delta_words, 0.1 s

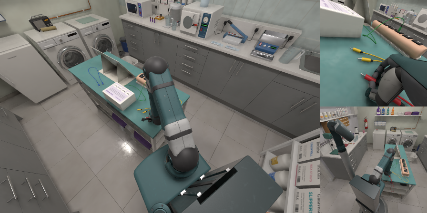R -91 816 490, -35 94 2, 7 0 100, 1, tips 18 34 106, 19 56 108, 6 43 66. Base. Head -31 53. Camera 812, 0 80 60, 100 0 0

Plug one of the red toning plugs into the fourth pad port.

R up 3 tipaway 0 close 1t500502499i501497498m500501498 B500500500
